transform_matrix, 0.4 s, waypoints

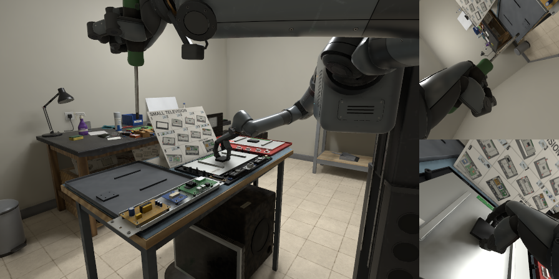R 518 -255 36, -1 -2 -100, 95 -30 -1, 41, tips 17 17 124, 26 75 125, 6 75 125, -14 43 56. L 515 492 453, 88 45 -13, -44 89 13, 0, tips 23 -35 94, 25 -44 66, 6 -38 66, -13 -38 60. Base. Camera 203 795 370, 34 -92 -22, -94 -34 -1
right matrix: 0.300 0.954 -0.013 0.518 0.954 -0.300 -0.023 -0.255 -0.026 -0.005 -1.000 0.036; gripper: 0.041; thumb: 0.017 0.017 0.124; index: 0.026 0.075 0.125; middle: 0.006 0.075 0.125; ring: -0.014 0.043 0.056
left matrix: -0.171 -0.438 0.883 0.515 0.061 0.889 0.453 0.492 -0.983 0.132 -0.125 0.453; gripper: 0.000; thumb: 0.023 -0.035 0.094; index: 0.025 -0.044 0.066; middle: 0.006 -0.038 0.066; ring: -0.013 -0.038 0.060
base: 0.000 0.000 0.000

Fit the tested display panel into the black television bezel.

right matrix: 0.299 0.954 -0.012 0.517 0.954 -0.299 -0.024 -0.255 -0.026 -0.004 -1.000 0.033; gripper: 0.027; thumb: 0.021 0.054 0.112; index: 0.024 0.055 0.120; middle: 0.006 0.056 0.119
left matrix: -0.171 -0.438 0.883 0.514 0.061 0.889 0.453 0.492 -0.983 0.131 -0.126 0.453; thumb: 0.023 -0.036 0.094; index: 0.025 -0.045 0.064; middle: 0.006 -0.037 0.060
